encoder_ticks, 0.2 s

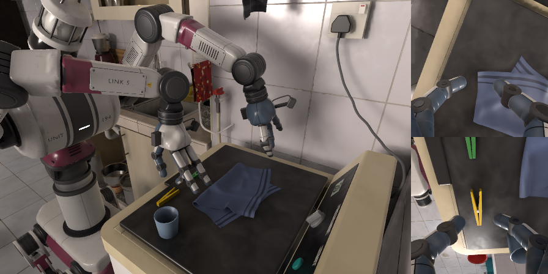R joints 143 -1 61 77 -50 -82 63, 574 27 68, 0 -12 -99, 100 0 0, 35, tips 0 -27 145, 23 101 131, 0 25 147, -23 101 131. L joints 157 -3 -7 76 2 -47 106, 732 281 84, 30 10 -95, 33 -95 0, 33, tips 0 27 145, 23 -100 131, 0 -24 147, -23 -100 131. Torso joints 125. Camera 988 -352 459, -55 70 -46, 80 60 -3
3675,2041,2748,2922,1480,1116,2763,35,0,-27,145,23,101,131,0,25,147,-23,101,131,3839,2015,1972,2914,2070,1509,3249,33,0,27,145,23,-100,131,0,-24,147,-23,-100,131,125

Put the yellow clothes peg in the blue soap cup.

3667,2042,2738,2939,1475,1137,2772,35,0,-27,145,23,103,128,0,26,147,-23,103,128,3838,2016,1972,2914,2070,1509,3249,33,0,26,145,23,-103,128,0,-25,147,-23,-104,128,125
